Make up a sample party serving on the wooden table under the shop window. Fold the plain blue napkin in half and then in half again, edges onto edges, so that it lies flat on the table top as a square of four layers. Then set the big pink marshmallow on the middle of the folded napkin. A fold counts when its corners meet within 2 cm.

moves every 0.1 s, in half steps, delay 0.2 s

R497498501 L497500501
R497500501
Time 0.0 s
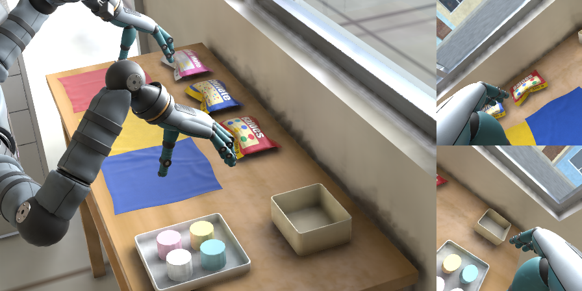C532 R475672514500600500593500536096t515488623i521606624m504606625r487607622l472604602e416667471 L444669617500600500407500464096t515512623i521394624m504394625r487393622l472396602e381642659

hold
Re497494498 Le501496503
Re495490497 Le502492504
Re495490494 Le503492507
Re492488494 Le503490507
Re490484493 L497502501e503488507
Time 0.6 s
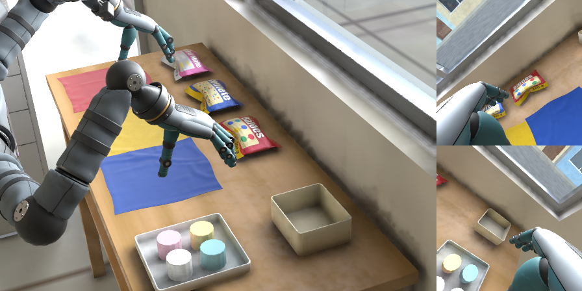C532 R475672514500600500593500535096t515488623i521606624m504606625r487607622l472604602e415665470 L444669617500600500407500464096t515512623i521394624m504394625r487393622l472396602e381641660

Re488482492 Le503486507
Re488480492 Le503484507
Re487476491 Le503482507
Re485474490 Le504480508
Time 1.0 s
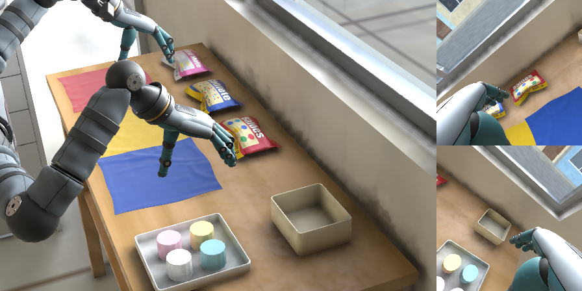C532 R475672514500600500593500536096t515488623i521606624m504606625r487607622l472604602e413661468 L444669617500600500407500464096t515512623i521394624m504394625r487393622l472396602e381637661

R496500502e485470490 Le504480508
Re484468492 Le504478508
Re484466492 Le503478507
Re486466493 Le503478507
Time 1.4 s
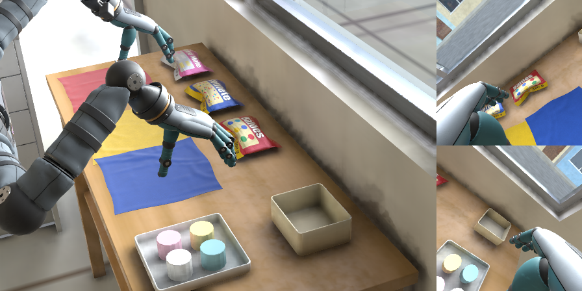C532 R475672514500600500593500536096t515488623i521606624m504606625r487607622l472604602e409655465 L444669617500600500407500464096t515512623i521394624m504394625r487393622l472396602e382632663

Re487466494 Le504480505
Re489466495 Le504480505
Re489464495 Le504480505
Re491464496 Le505478503
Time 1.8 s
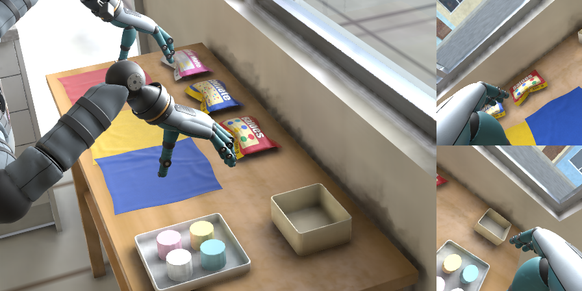C532 R475672514500600500593500535096t515488623i521606624m504606625r487607622l472604602e406649464 L444669617500600500407500464096t515512623i521394624m504394625r487393622l472396602e382628664

R497498501e491464496 Le505480503
Re492464497 Le505482503
Re494464498 Le505482503
Re497466498 Le505480503
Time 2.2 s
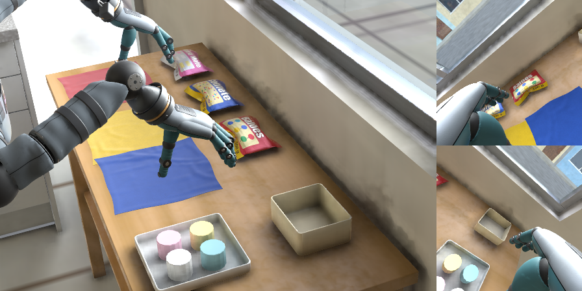C532 R475672514500600500593500536096t515488623i521606624m504606625r487607622l472604602e403639463 L444669617500600500407500464096t515512623i521394624m504394625r487393622l472396602e383623665

Re497464498 Le505480503
Re498462499 Le506480502
R497498501e498462499 L496498502e506480502
Re500464500 Le504482501
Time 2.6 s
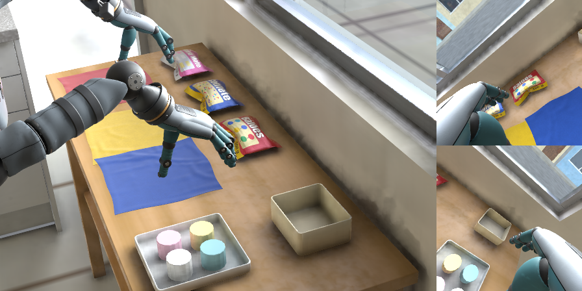C532 R475672514500600500593500536096t515488623i521606624m504606625r487607622l472604602e401631462 L444669617500600500407500464096t515512623i521394624m504394625r487393622l472396602e384618666

Re502472501 Le504486501
Re502480501 Le503490499
Re503484502 L497498501e503492499
Re503488502 Le503494499
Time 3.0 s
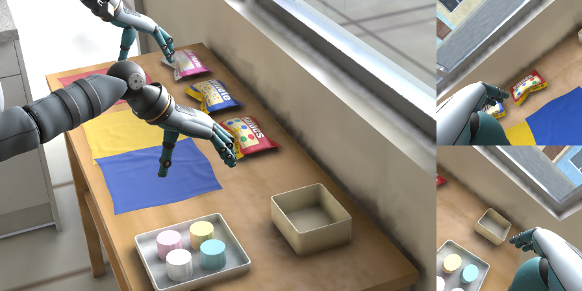C532 R475672514500600500594500535096t515488623i521606624m504606625r487607622l472604602e401625462 L444669617500600500407500464096t515512623i521394624m504394625r487393622l472396602e385615666

R496496502
Re503496502 Le503498499
hold
hold
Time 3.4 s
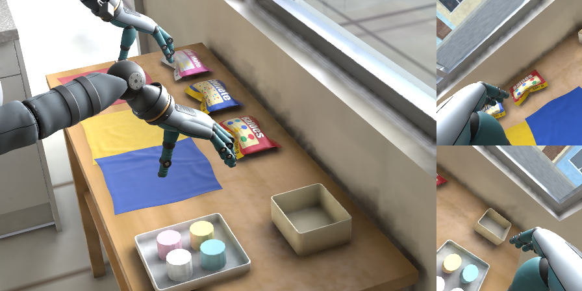C532 R475672514500600500593500536096t515488623i521606624m504606625r487607622l472604602e401623462 L444669617500600500407500464096t515512623i521394624m504394625r487393622l472396602e385614666

R497498501
hold
hold
R485516533t500505501i500495501m500494500r500495500l500496502 L493518503498500499500t500495501i500505501m500506500r500506500l500504502
R473534564503502499500t500511501i500489501m500489500r500489500l500492504 L489540505497502498500t500489501i500511501m500511500r500511500l500508504
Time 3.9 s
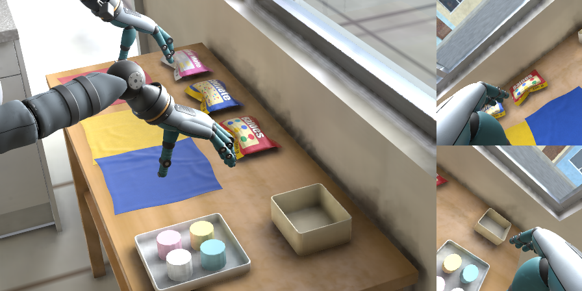C532 R475672514500600500593500535096t515488623i521606624m504606625r487607622l472604602e401623462 L444669617500600500407500464096t515512623i521394624m504394625r487393622l472396602e385614666

R467542577504502501500t500511501i500488501m500488500r500488500l500492504 L486550507495502497500t500489501i500512501m500512500r500512500l500508504
R467542577504500501500t500512500i500488500m500488500r500488500 L486548507t500488500i500512500m500512500r500512500
R467542574506500499500t500512500i500489500m500488500r500488500l501494503 L487548505497500498500t500488500i500511500m500512500r500512500l501506503
R468542572506502499500t500512500i500489500m500488500r500488500l501490503 L488548504495500497500t500488500i500511500m500512500r500512500l501510503
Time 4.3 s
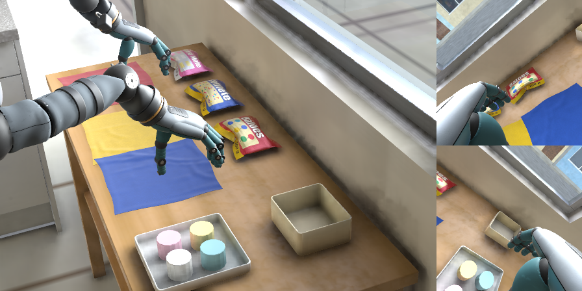C532 R469681529499600503594500535077t515500624i521592626m504593625r488594622l472596606e407624465 L442679618501600497406500465078t515500624i521408626m504407625r488406622l472404606e383620668

R468540572504502501500t500513500i500489500m500488500r500488500l500486502 L488548504496502495500t500487500i500511500m500512500r500512500l500514502
R467542574504500501500t500512500i500488500m500488500r500488500l500486501 L488548504496502495500t500489500i500512500m500512500r500512500l500514501
R468542575504500501500t500503500i500498500m500499500r500495500l500493500e558522547 L487548505t500497500i500502500m500501500r500505500l500507500e492522504
R469542573504502501500t501516498i500492499m500496499r500495500l500495500e558524554 L487546505497500498500t501484498i500508499m500504499r500504500l500505500e493520503
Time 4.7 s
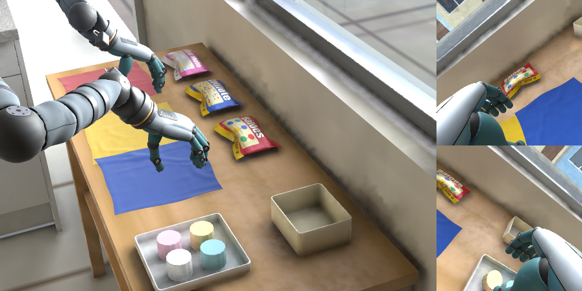C532 R463690545500600506594498534047t515516624i521578626m504578625r488578622l472581609e418628471 L440690619504600494406502466048t515485624i521422626m504422625r488422622l472419609e380627670

R469540573506502499500t500501500i500498500m500497500r500498500 L489546505495500497500t500499500i500502500m500503500r500502500e491522503
R468542572504502501500m500499500 L489544505i500501500m500502500e489524505
R468540572504502501500t501512497i500491498m500494499 L489540505497502498500t500489498i500508499m500505500
R470540569504500501500t500499500i500500499m500499500 L491536503497502498500t500501500i500501500m500501500
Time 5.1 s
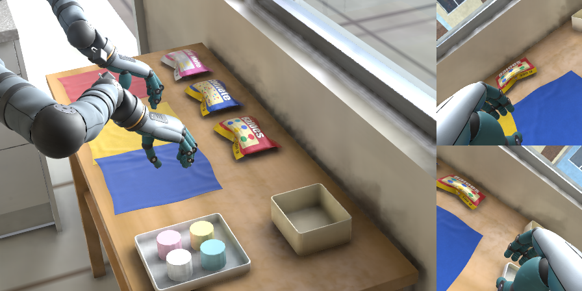C532 R457700562499600509594498533037t515521624i521573625m504575625r488574622l472576609e429635483 L439700620506600492406503466038t515479624i521427625m504426625r488426622l472424609e378632670

R472534559504500501500i500502500 L491530503497500498500i500499500
R478526546 L492526502
R488514525i500502501 L494514501i500498500
R495504507501500498500
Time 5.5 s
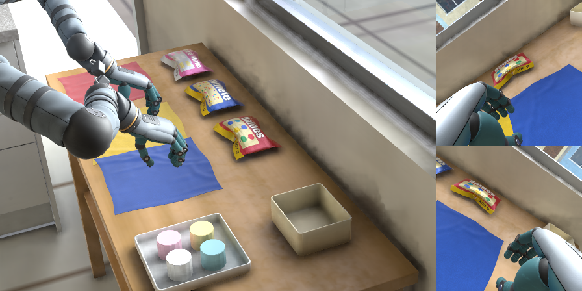C532 R451707575499599512595497532036t515522624i521573625m504573625r488574622l472576609e435644495 L437707621507599490406503467037t515479624i521427625m504427625r488426622l472424609e376636671

hold
R497498498
hold
hold
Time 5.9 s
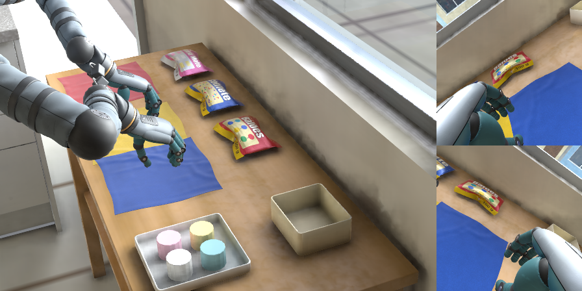C532 R451708576499599513595496532038t515521624i521573625m504573625r488574622l472576609e435645496 L437708621507599490406503467038t515480624i521427625m504427625r488426622l472424609e376637671

hold
R498498499 L496498499
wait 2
L498500499
hold
R499518502 L501518503
R502552508500502500500e501522520 L504552508500502500500
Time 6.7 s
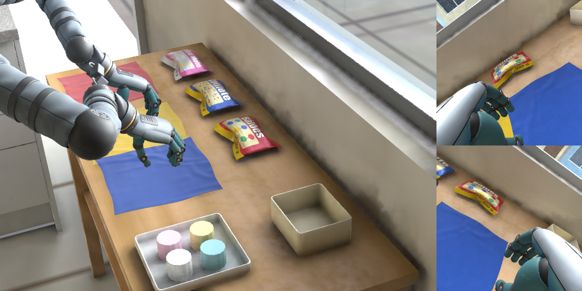C532 R451708576499599513595496532038t515521624i521573625m504573625r488574622l472576609e435645496 L437708621507599490406503467038t515480624i521427625m504427625r488426622l472424609e376637671

R504570512e501530527 L507570512
R505566511 L507566512
R501554506 L504554505e506526487
R499542502 L501542503e506522487
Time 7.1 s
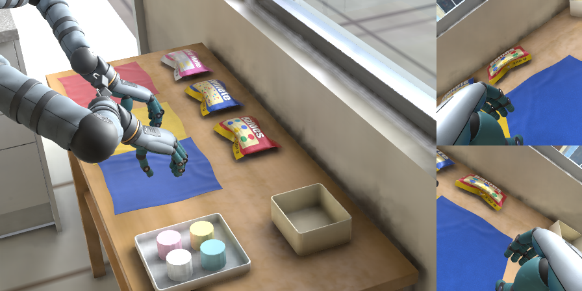C532 R452719578499599512595497532038t515521624i521573625m504573625r488574622l472576609e435650501 L438719623506599489405503468038t515480624i521427625m504427625r488426622l472424609e376643669

R499534502 L499534502e504518491
R499528502 L497526501e503514492
R498520499 L498520499e505510493
R498516499 L500516500
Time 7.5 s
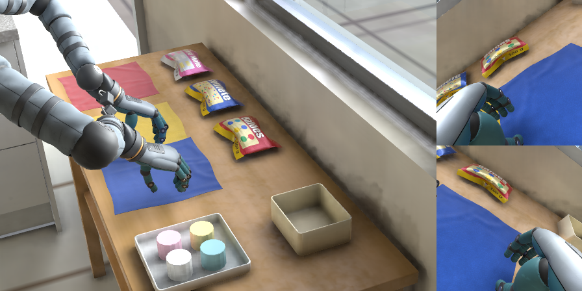C532 R452728579499599513595497532038t515521624i521573625m504573625r488574622l472576609e434654503 L439728623506599490405503468038t515480624i521427625m504427625r488426622l472424609e377647667

R498510499 L498512499
R498504499
hold
hold
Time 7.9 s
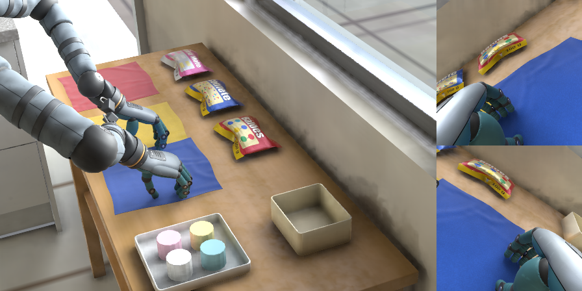C532 R453731579499599513595497531038t515521624i521573625m504573625r488574622l472576609e433656503 L439732623507599489405503468038t515480624i521427625m504427625r488426622l472424609e377649666

hold
R498502499 L498504499
R498506499 L498506499
L497506501
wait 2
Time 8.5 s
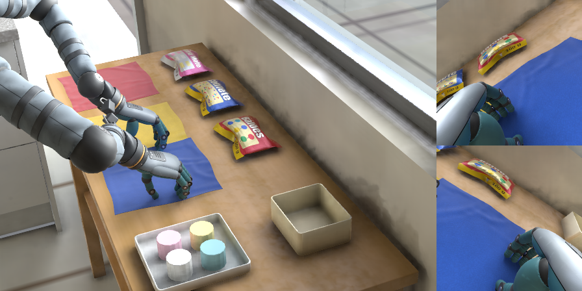C532 R452732579500599513595496532038t515521624i521573625m504573625r488574622l472576609e433656504 L439732623507599490405503468038t515480624i521427625m504427625r488426622l472424609e377649666

R498508499 L497508501m500499501
Rt500502501i500497500m500498500r500497500l500498500 L497510501t500498500i500502500m500502500r500503500l500502500
Rt500504500i500495500m500495500r500495500l500495500 Lt500495500i500505500m500504500r500505500l500505500
R498510499i500495500r500495500 Lm500504500r500505500
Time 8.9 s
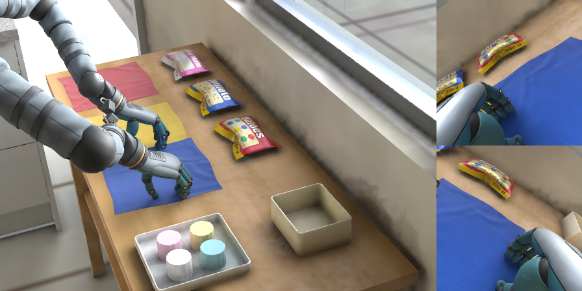C532 R452732579499599513595497532037t515521624i521573625m504573625r488573622l472576609e433656504 L439732623507599489405503468038t515480624i521427625m504428625r488427622l472424609e378649666

Rt500505500i500495500m500495500r500495500l500495500 Li500505500m500504500r500505500l500505500
Ri500495500m500495500r500495500l500495500 L497510501i500505500m500504500r500505500l500505500
Ri500495500r500495500l500495500 Lt500496500r500505500l500505500
Rt501506500i500494500m500495500r500495500l500495500 L497510501501500498500i500505500m500504501r500505500l500505500
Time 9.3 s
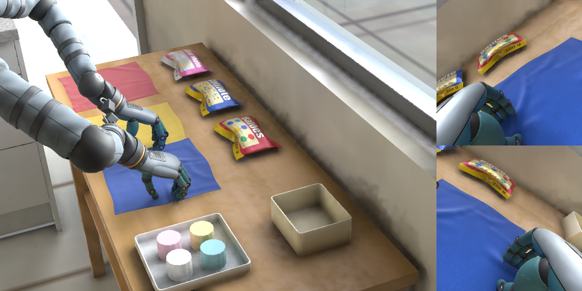C532 R452732579499599513595497532030t514522624i521566626m504567625r488567622l472570609e433656504 L439732623506599489405503468031t515478624i521433625m504432625r488433622l472430609e378649666

Rt501506500i500494500m500495500r500495500l500495500 Lt500495500i500505500m500504501r500505500l500505500
Rt501507500i500494500m500495500r500495500l500494500 Lt500495500i500505500m500504500r500505500l500506500
Rt501507500i500494500m500495500r500495500l500494500 Lt500495500i500505500m500505500r500505500l500506500
Rt501508500i500494500m500495500r500495500l500494500 Lt500495500i500505500m500504500r500505500l500506500
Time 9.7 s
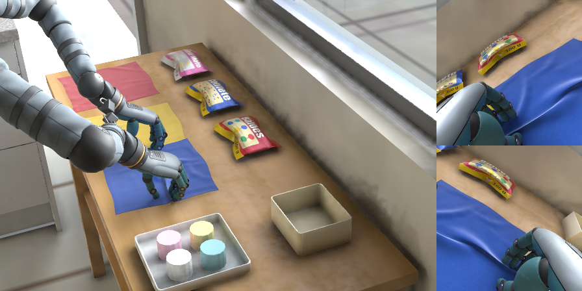C532 R452732579499599513595497532021t514524625i521559626m504561625r488561622l472563609e433656504 L439732623507599489405503468023t515476624i521439625m504437625r488439622l472437609e378649666

Rt500508499i500494499m500495500r500494500l500494500 Lt500494500i500505500m500504500r500505500l500506500
Rt500508499i500494499m500495500r500494500l501494500 Lt500494500i500505500m500504500r500505500l501506500
Rt500508499i500494499m500495500r500494500l501494500 Lt500493500i500505500m500504501r500505500l501506500
Rm500496501r500494500l500494500 Lt500493500i500506500m500504501r500505500l500506500
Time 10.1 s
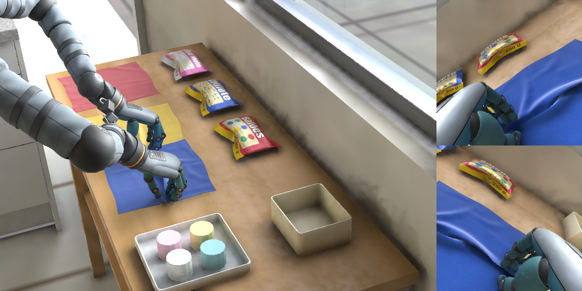C532 R452732579499599513595497532008t515531625i521552625m504555625r488554622l472556609e433656504 L439732623507599489405503468014t515473625i521445626m504442625r488445622l472444609e378649666

Rt499505500i500496499m500496500r500495500l500495500 Lt500493499i500506499m500504500r500506500l500505500
Rt499505500m500496500 L494510501500500500500t499493500i500505499m500504501
Rt499505500m500496501 Lt499493500i500504499m500504501
Rt499506500 Lm500504501
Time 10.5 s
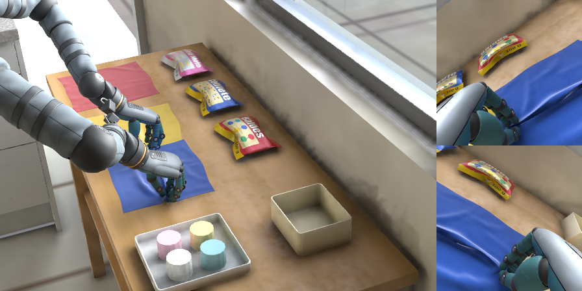C532 R453732579500599513595496532000t516536625i521548625m504550625r488548622l472549610e433656504 L440732623507599489405503468002t516466625i521451625m504448625r487452622l472451610e378649666

Rt499507500 Lt499496499i500501500
Rt499505499i500501500m500499499 Lt501485495i499507497m500502499
Rt501516494i499495498m500496498 Lt502473489i498513494m500505497
Rt502526488i498488495m501493496 Lt504466484i497517492m500507496
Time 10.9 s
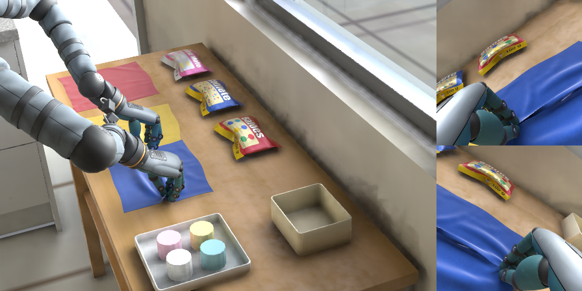C532 R453731579500599513595496532000t516538626i521548625m504548625r488547622l472549610e433656504 L440731623508599489405504468000t515464625i521453625m504452625r488453622l472451610e377649666

R496510495t503533483i498483492m501491495 L494510501
Rt504530485m501492496
Ri500481491
Lt505470485
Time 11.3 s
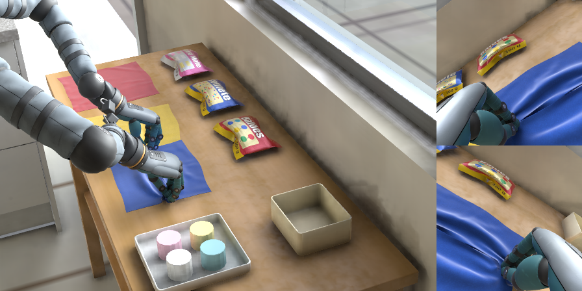C532 R453732579500599513595496532000t515543624i519551626m505545624r488547622l472549610e433656504 L440732623508599489405504468000t514460624i521457623m503452624r488453622l472451610e378649666

Li497513493
Ri497482492
hold
hold
R495496497 L493498503
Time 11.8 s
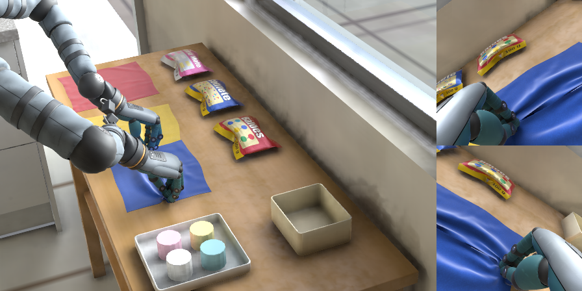C532 R453732579500599513595496532000t516543624i522550626m507545624r488547622l472549610e433656504 L440732623508599489405504468000t513459624i521455624m503452624r488453622l472451610e377649666

R495484497 L493486503
R499470497 L496472502t506474487
R498460499t502522490i499485494m498496498 L497460501
R497452501t501514494i499490496m498498499 L497452498e502470511
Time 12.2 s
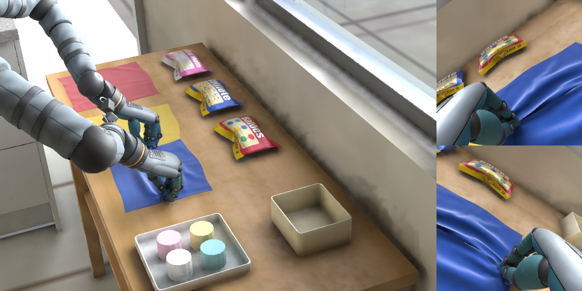C532 R453730579499599512595497532000t516543624i521551626m507544624r488547622l472549610e433655503 L439730623507599489405503468000t512456623i522454624m503452625r488453622l472451610e377647667

R498452499t501513495e511474495 L498452499e503468509
R498470499e508480498 L498470499
Rt502515494i498489496
Rt502519492i499488495m500498499
